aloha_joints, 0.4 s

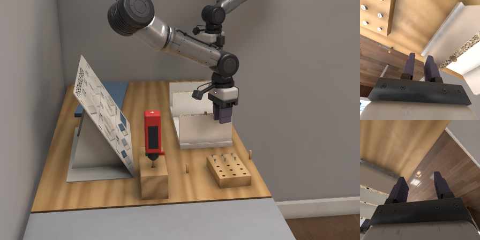R joints 1 54 -74 117 15 -64 72, 141 -251 940, 1 0 -100, 3 -100 0, 60. L joints -24 37 -99 93 -33 -64 1, -227 187 894, 0 0 -100, 92 -40 0, 25. Torso joints 744. Base. Camera -1131 1452 1477, 61 -71 -36, -76 -65 -1
[-0.424, 0.645, -1.727, 1.616, -0.582, -1.110, 0.020, 0.26, 0.018, 0.944, -1.293, 2.039, 0.263, -1.125, 1.259, 0.64, 0.744, 0.000, 0.000, 0.000]

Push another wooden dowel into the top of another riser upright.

[-0.538, 0.467, -1.728, 1.197, -0.753, -0.974, 0.246, 0.32, 0.018, 0.944, -1.293, 2.038, 0.261, -1.124, 1.259, 0.64, 0.744, 0.000, 0.000, 0.000]
